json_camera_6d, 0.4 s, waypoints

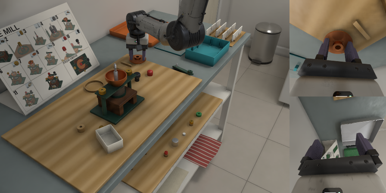R -496 -121 661, 0 80 60, 85 32 -42, 94. L -33 -186 1309, 0 79 61, -100 -6 7, 46. Base. Camera 1526, 0 -80 -60
{"right": {"position": [-0.496, -0.121, 0.661], "rotation": [0.530, -0.512, 0.676, 0.848, 0.318, -0.424], "gripper": 0.094}, "left": {"position": [-0.033, -0.186, 1.309], "rotation": [-0.093, 0.604, -0.792, -0.996, -0.057, 0.073], "gripper": 0.046}, "base": [0.000, 0.000, 0.000]}

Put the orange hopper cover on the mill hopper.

{"right": {"position": [-0.496, -0.121, 0.661], "rotation": [0.530, -0.512, 0.676, 0.848, 0.318, -0.424], "gripper": 0.094}, "left": {"position": [-0.033, -0.186, 1.310], "rotation": [-0.093, 0.604, -0.791, -0.996, -0.057, 0.073], "gripper": 0.020}, "base": [0.000, 0.000, 0.000]}
